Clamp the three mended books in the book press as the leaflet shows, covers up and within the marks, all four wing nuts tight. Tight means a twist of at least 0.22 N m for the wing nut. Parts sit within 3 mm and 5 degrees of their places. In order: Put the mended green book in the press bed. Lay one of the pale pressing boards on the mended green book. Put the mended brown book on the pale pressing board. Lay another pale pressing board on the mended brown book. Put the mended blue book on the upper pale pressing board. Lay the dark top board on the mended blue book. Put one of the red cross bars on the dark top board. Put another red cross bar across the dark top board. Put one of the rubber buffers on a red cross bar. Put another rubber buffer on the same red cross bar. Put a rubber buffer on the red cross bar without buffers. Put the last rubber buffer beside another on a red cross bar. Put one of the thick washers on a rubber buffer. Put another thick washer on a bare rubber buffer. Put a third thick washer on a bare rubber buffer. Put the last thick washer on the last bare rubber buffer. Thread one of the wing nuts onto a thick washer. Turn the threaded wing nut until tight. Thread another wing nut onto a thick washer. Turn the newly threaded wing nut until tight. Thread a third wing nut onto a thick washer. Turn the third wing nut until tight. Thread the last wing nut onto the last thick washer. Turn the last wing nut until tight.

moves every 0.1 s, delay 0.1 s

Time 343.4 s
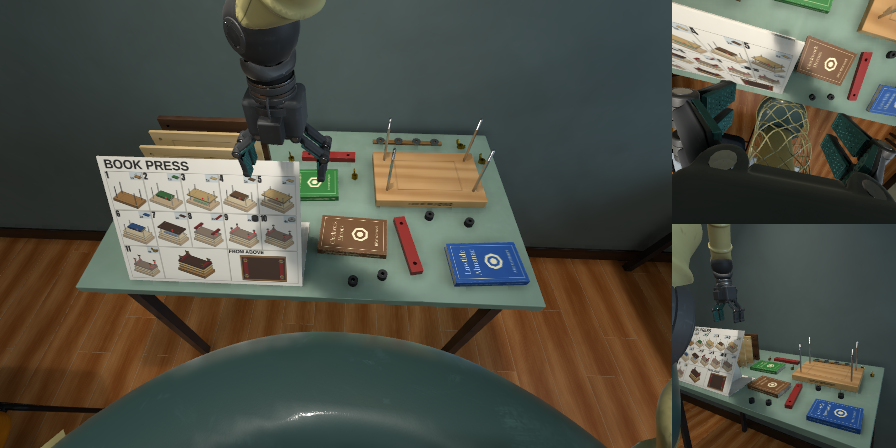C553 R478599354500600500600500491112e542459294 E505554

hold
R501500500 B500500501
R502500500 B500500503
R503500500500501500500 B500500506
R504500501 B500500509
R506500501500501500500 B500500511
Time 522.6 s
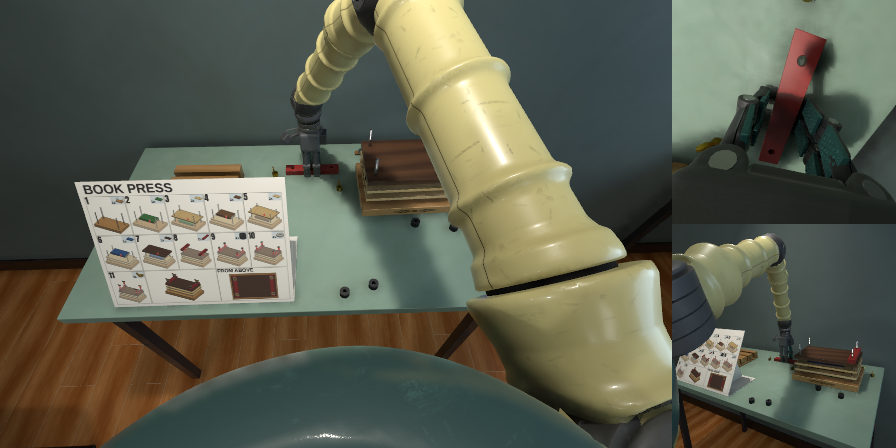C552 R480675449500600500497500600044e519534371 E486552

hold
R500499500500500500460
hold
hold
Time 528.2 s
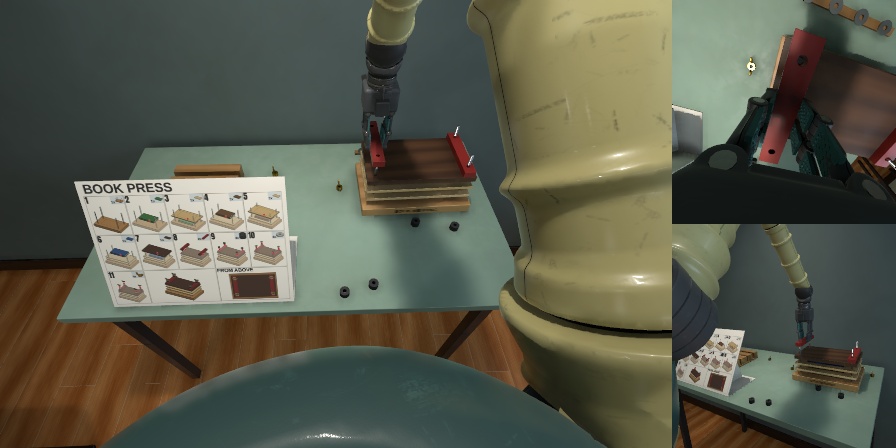C552 R525631426500600500600500505029e523486343 E486552

R499503500
R499506500
R500507500
R500506500
R500506499500499500500
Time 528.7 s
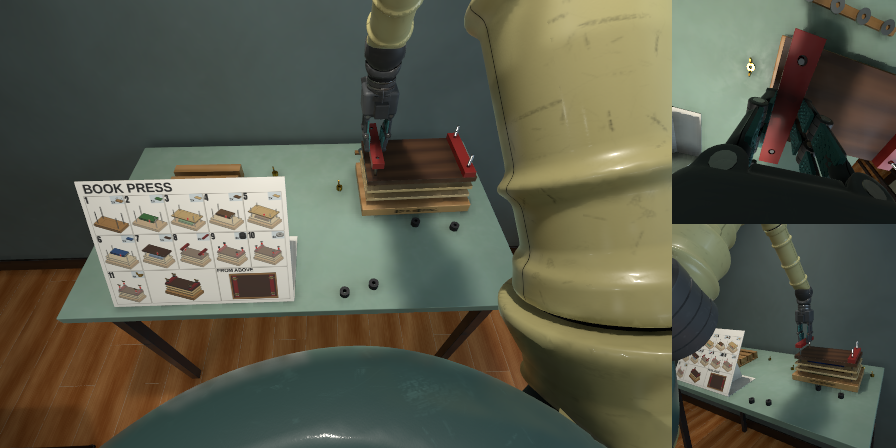C552 R525633426500600500600500505029e523487344 E486552

R499507499
hold
R500501500
hold
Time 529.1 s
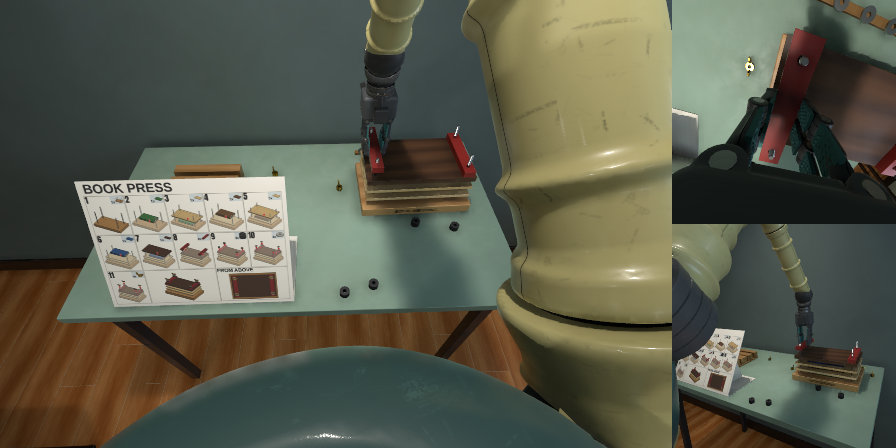C552 R524636426500600499600500506029e523489346 E486552

hold
hold
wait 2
R500502499
R500504499
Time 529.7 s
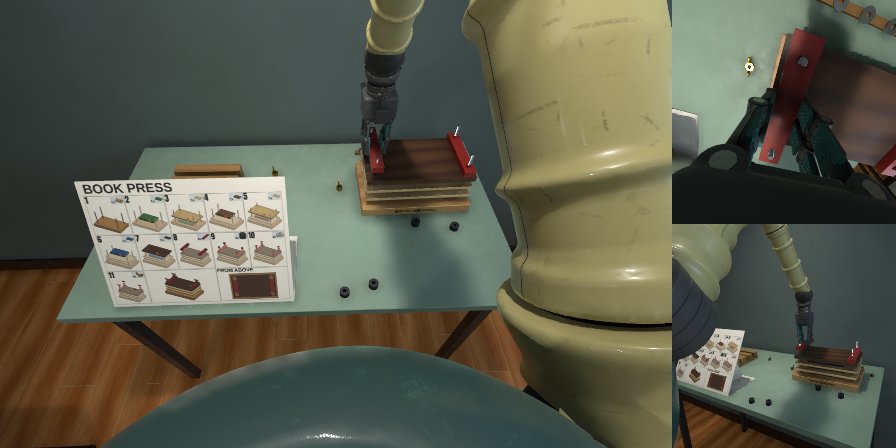C552 R525636426500600499600500506029e523489346 E486552

R500504499
R500503499
R500503499
R499504500
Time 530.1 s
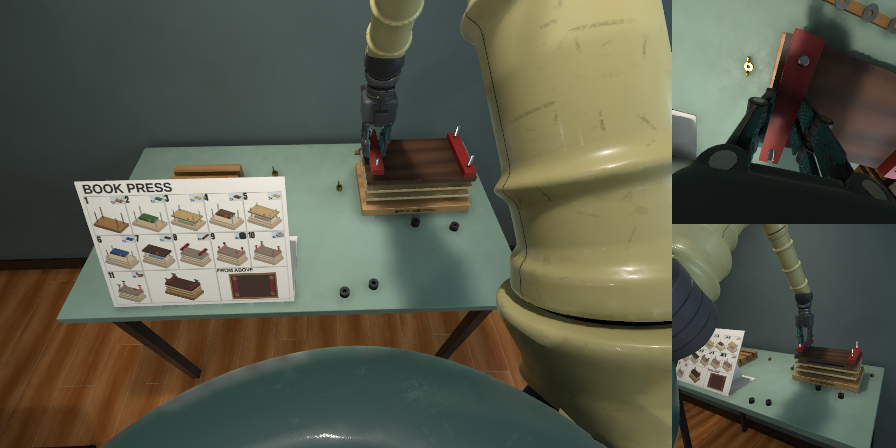C552 R525638426500600499600500506029e523489347 E486552

hold
hold
R500499499
hold
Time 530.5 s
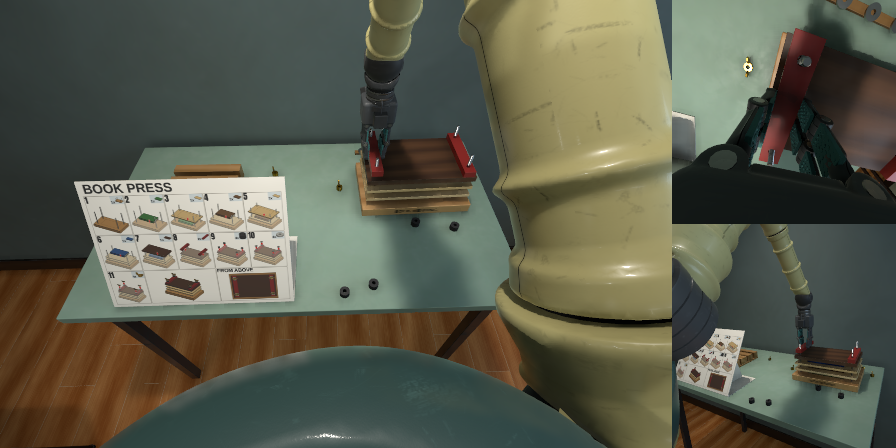C552 R525639426500600499600500506029e523490347 E486552

hold
hold
hold
R500502500
R500504500
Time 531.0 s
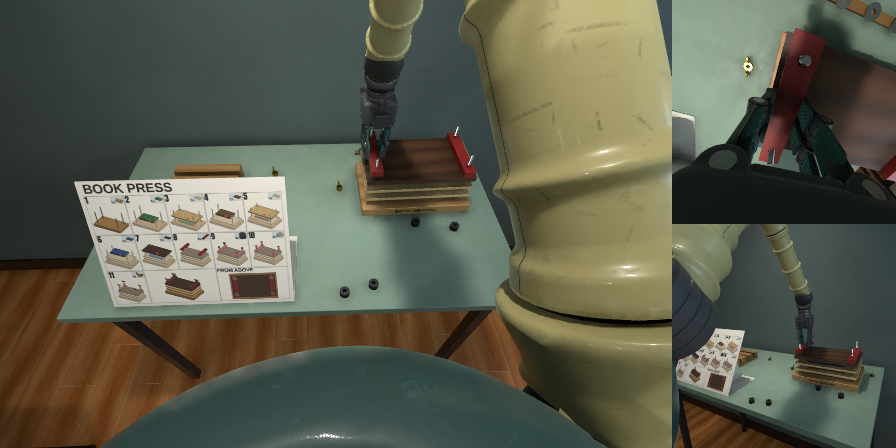C552 R525639426500600500600500506029e523490347 E486552

R499505500
R499505500
R500505500
R500505500
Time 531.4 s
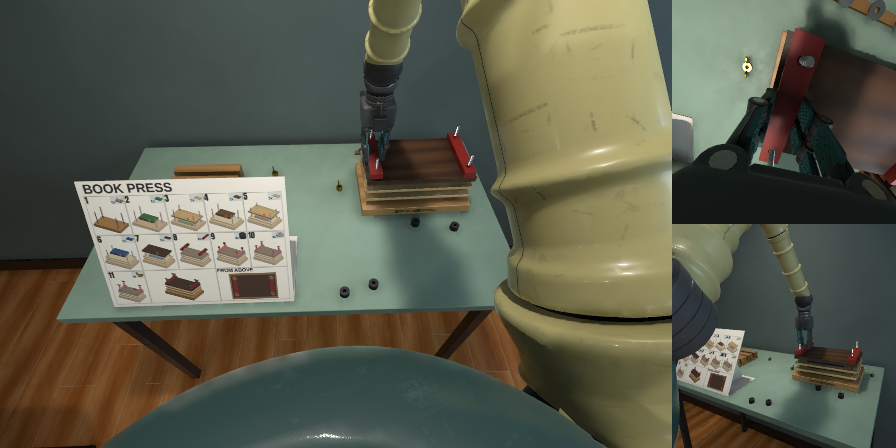C552 R524641426500600499600500506029e523491348 E486552

R500503500
hold
hold
R499500500
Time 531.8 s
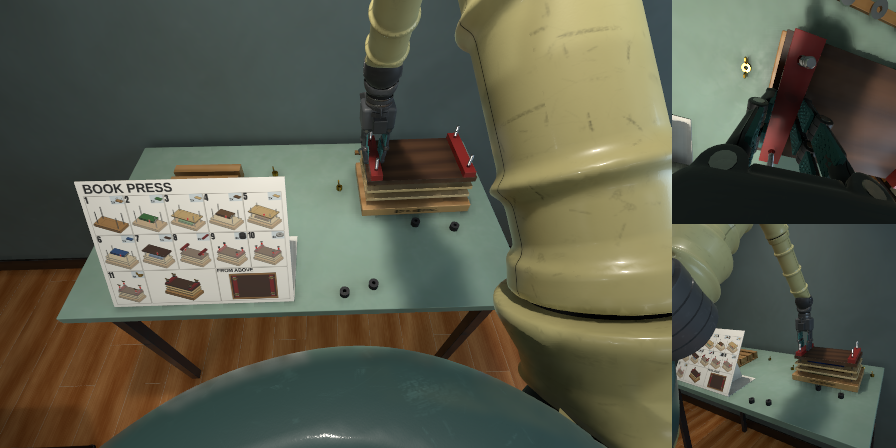C552 R525643426500600499600500506029e523492349 E486552

R499501500500500500515
hold
R500500500
hold
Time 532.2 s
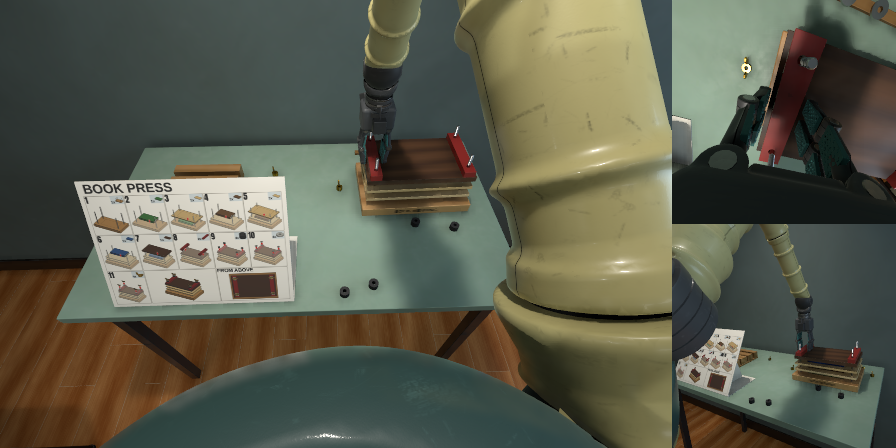C552 R524643426500600500600500506044e523493349 E486552

hold
hold
R499489499
R498477498
R497466491
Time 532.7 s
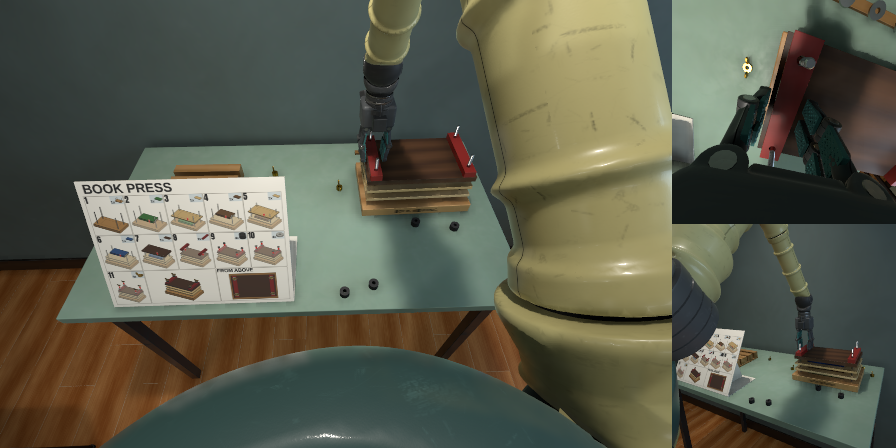C552 R524640426500600500600500506044e523492348 E486552

R496462483
R494468476
R493478469
R492491463500500500500
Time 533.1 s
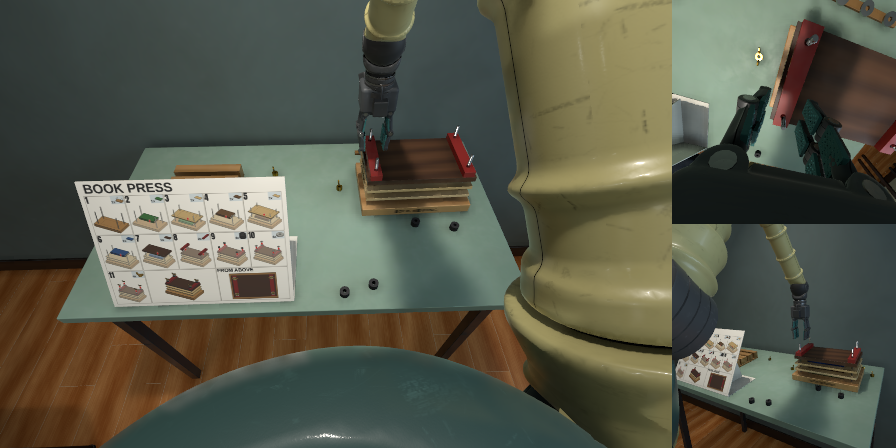C551 R522625418500600500600500506044e522481338 E486552

R492500457e490484477
R491505455e489487479
R489507455e491489481
R489512456e492492485
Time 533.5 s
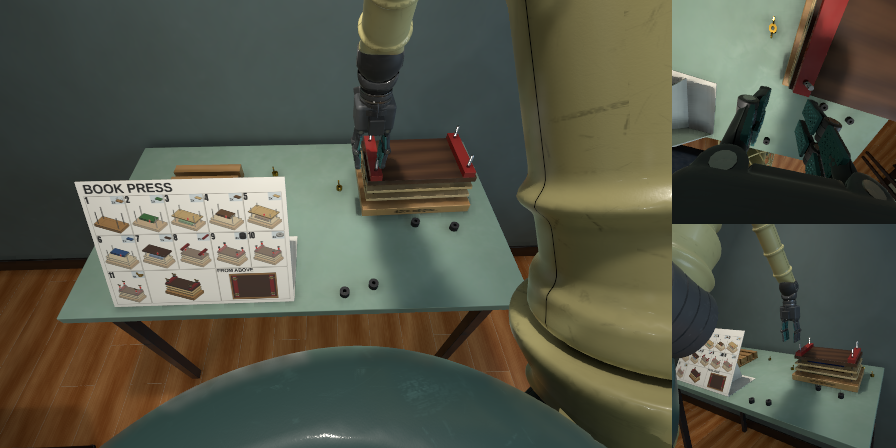C552 R518626399500600501600500506044e519473327 E486552

R489517458e493496490
R488520459e493499495
R488523460e493501499
R489524461e494504503
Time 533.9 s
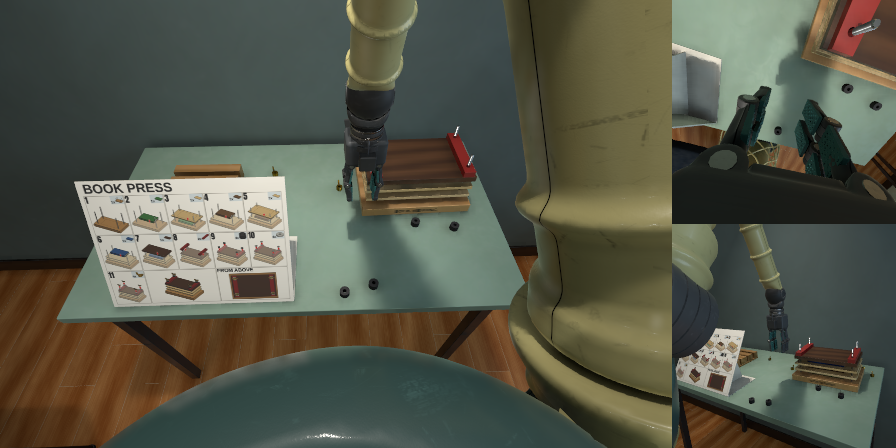C552 R513634380500600501600500506044e515471322 E486552

R490526460e494506505
R492525461e496506507
R493523462e497507508
R493523461e497509510
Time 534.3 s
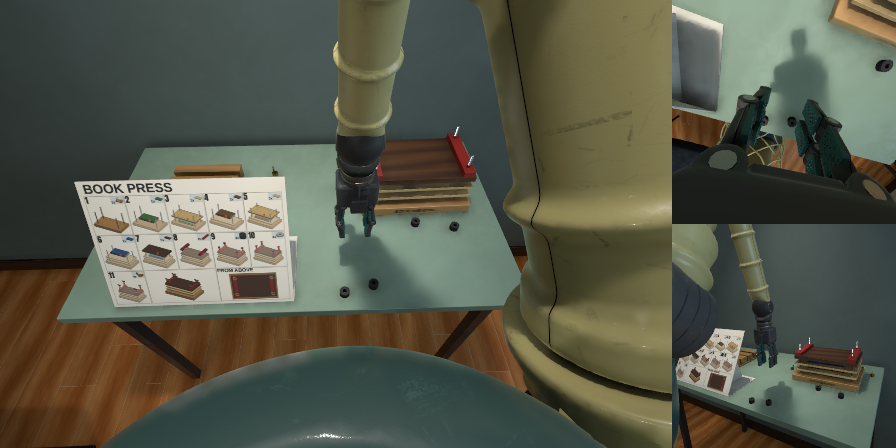C552 R509645363500600500600500506044e512473324 E486552

R492524461e496511512
R492526463e495515517
R494528467e496520522
R496530477e498525528
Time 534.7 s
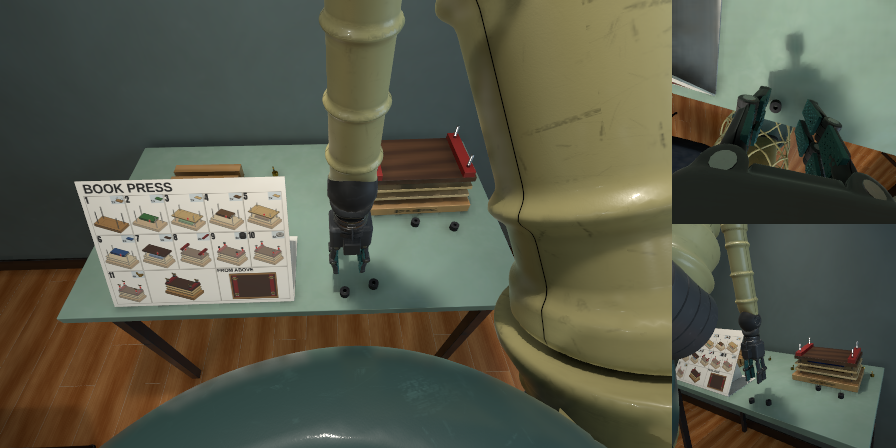C552 R506656347500600500600500506044e510478329 E486552

R498531487500500500500
R498526494
R498518496
R499509498
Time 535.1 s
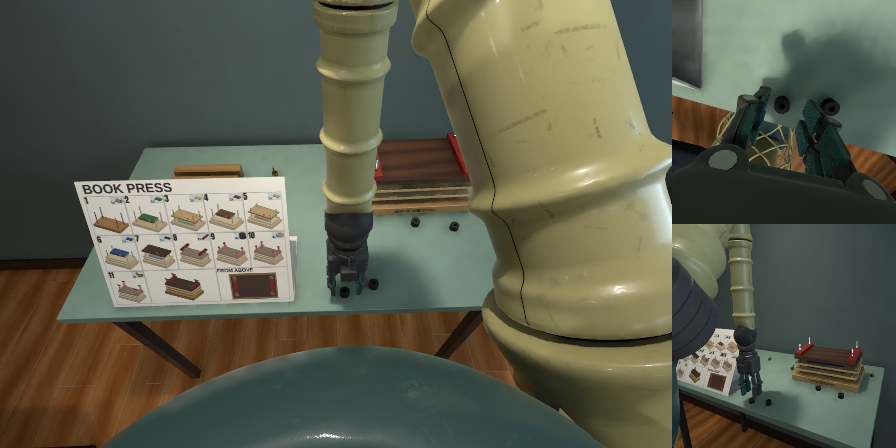C552 R505668341500600500600500506044e508489341 E486552

R500502499
hold
hold
hold
hold
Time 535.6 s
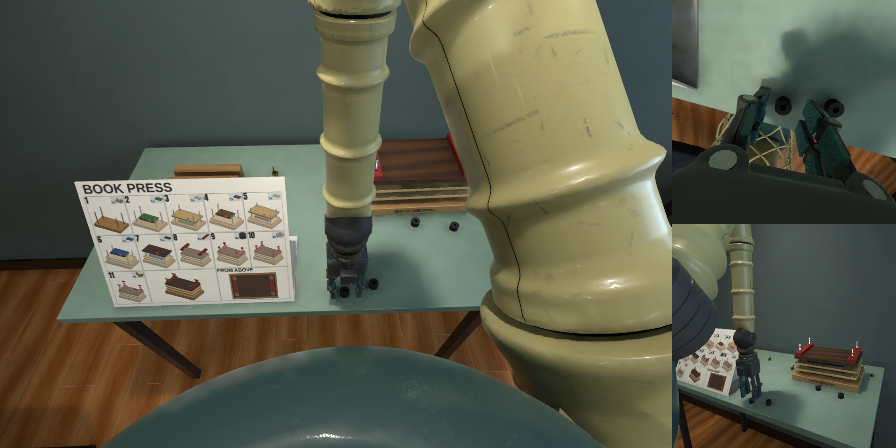C552 R505670341500600500600500506044e508492343 E486552

hold
R500500500
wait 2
R500507500
R500513499500500500496
R500512499
R500507500500500500492
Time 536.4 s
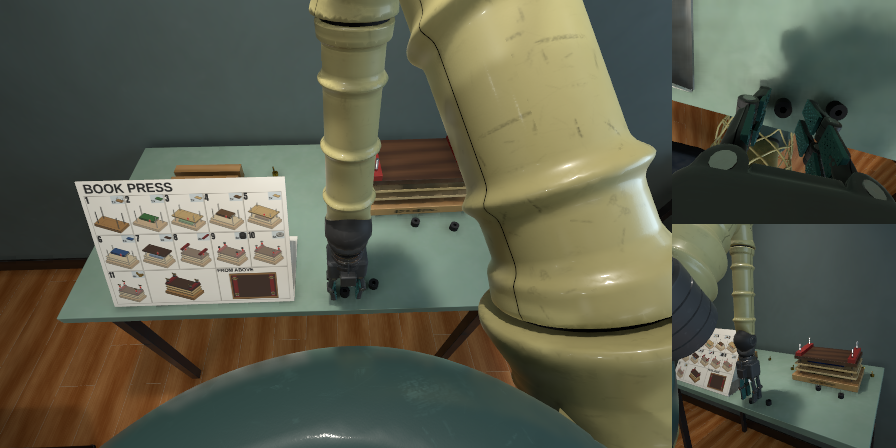C552 R505673341500600500600500506044e508495346 E486552

R500504500
R500503501
hold
hold
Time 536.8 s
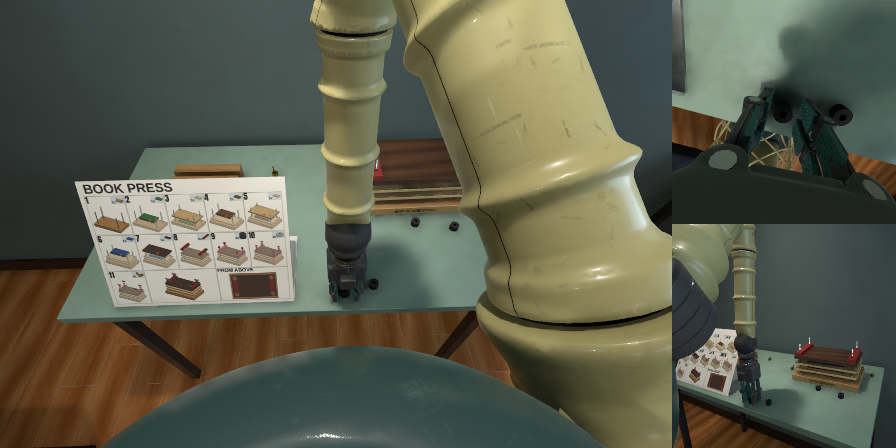C552 R505675341500600500600500506036e508497348 E486552

R499500499500500500496
hold
R500500500
R500500500500500500468
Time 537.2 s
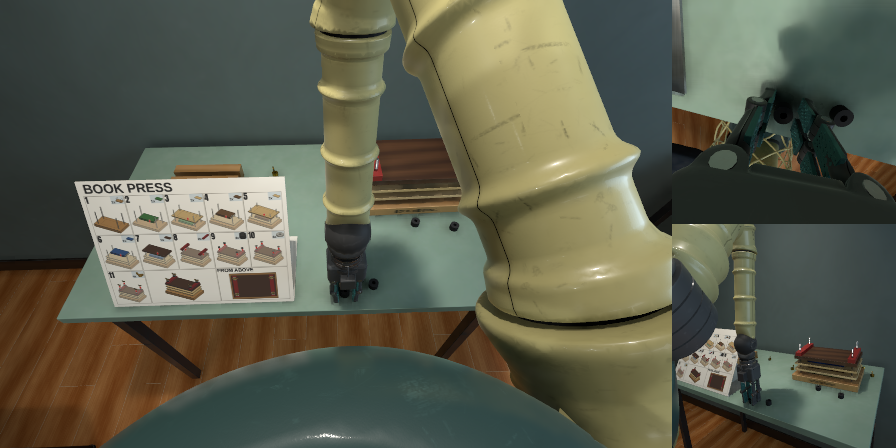C552 R505675341500600500600500506032e508498348 E486552

hold
R500499500
hold
R500500500
